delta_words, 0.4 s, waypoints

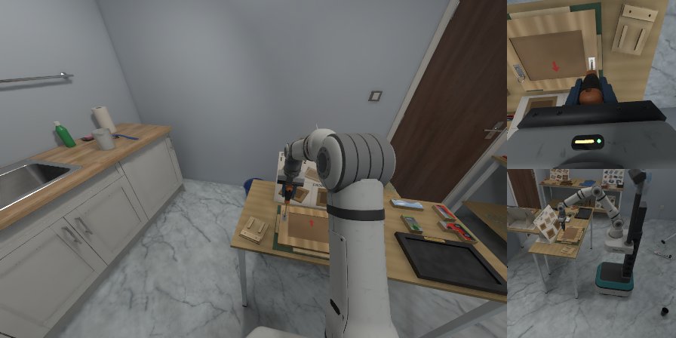R 161 532 587, 0 100 0, -98 0 21, 33. Base. Camera 1531, 0 55 83, 100 0 0

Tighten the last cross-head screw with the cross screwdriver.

R right 1 down 2 away 1 close 32 B500500500
